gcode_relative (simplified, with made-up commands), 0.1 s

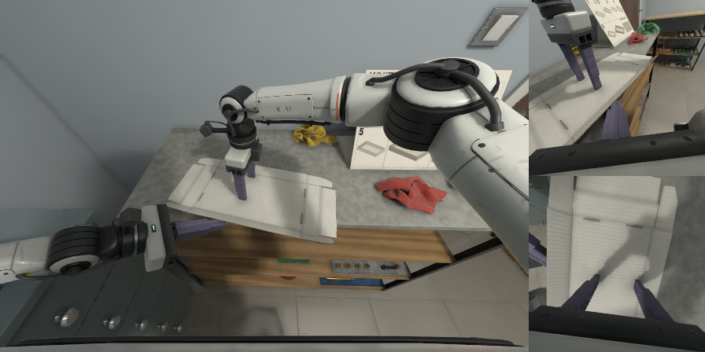R 501 53 910, -1 0 -100, 97 -24 -1, 80. L 367 118 910, 42 -75 -51, -87 -49 0, 0. Base. Head 0 49. Camera 148 0 1350, 66 0 -75, 0 -100 0

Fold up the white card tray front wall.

T1 G91 G1 X0.0 Y0.0 Z0.0 A0.0 B0.0 C0.0 S80.4
T2 G91 G1 X2.4 Y-0.7 Z2.6
